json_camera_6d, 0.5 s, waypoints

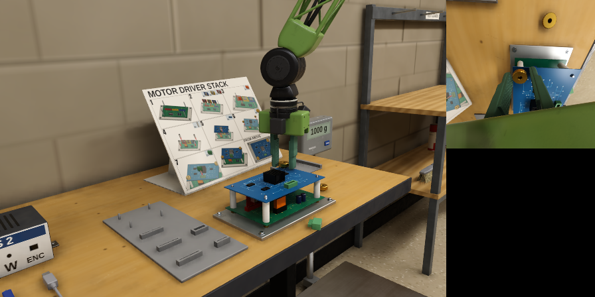R 149 46 901, 5 97 26, 85 10 -52, 33. Base. Camera 1157, -5 -96 -26
{"arm": {"position": [0.149, 0.046, 0.901], "rotation": [0.532, -0.241, 0.811, 0.845, 0.100, -0.525], "gripper": 0.033}, "base": [0.000, 0.000, 0.000]}

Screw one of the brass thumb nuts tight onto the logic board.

{"arm": {"position": [0.149, 0.046, 0.900], "rotation": [-0.249, -0.244, 0.937, 0.967, -0.111, 0.228], "gripper": 0.033}, "base": [0.000, 0.000, 0.000]}
